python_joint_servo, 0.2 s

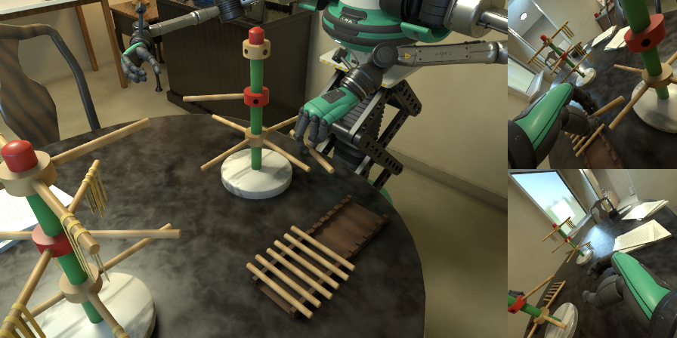R joints 63 50 -52 58 145 -57 -7, 638 -249 220, -11 96 -27, 99 11 1, 30, tips 15 24 124, 24 69 126, 6 69 125, -10 40 67, -21 39 59. L joints 99 79 -99 124 51 -45 49, 520 241 186, 21 -5 -98, -95 23 -21, 8, tips 15 -34 124, 24 -57 125, 6 -57 125, -10 -43 56, -22 -42 51. Torso joints 232. Base. Camera 1019 674 627, -50 -61 -61, -78 63 0
right.servo_j([1.099, 0.876, -0.915, 1.009, 2.532, -0.997, -0.120])
right.gripper.move(0.030)
right.move_thumb(0.015, 0.024, 0.124)
right.move_index(0.024, 0.069, 0.126)
right.move_middle(0.006, 0.069, 0.125)
right.move_ring(-0.010, 0.040, 0.067)
right.move_little(-0.021, 0.039, 0.059)
left.servo_j([1.734, 1.374, -1.723, 2.170, 0.892, -0.786, 0.848])
left.gripper.move(0.008)
left.move_thumb(0.015, -0.034, 0.124)
left.move_index(0.024, -0.057, 0.125)
left.move_middle(0.006, -0.057, 0.125)
left.move_ring(-0.010, -0.043, 0.056)
left.move_little(-0.022, -0.042, 0.051)
torso.move(0.232)
base.move(0.000, 0.000, 0.000)

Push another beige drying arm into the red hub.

right.servo_j([1.103, 0.882, -0.915, 1.019, 2.531, -0.994, -0.113])
right.move_middle(0.006, 0.069, 0.126)
left.servo_j([1.888, 1.326, -1.805, 2.247, 0.988, -0.827, 0.814])
left.gripper.move(0.000)
left.move_thumb(0.016, -0.043, 0.121)
left.move_index(0.023, -0.051, 0.124)
left.move_middle(0.006, -0.052, 0.123)
left.move_little(-0.021, -0.041, 0.052)
torso.move(0.230)
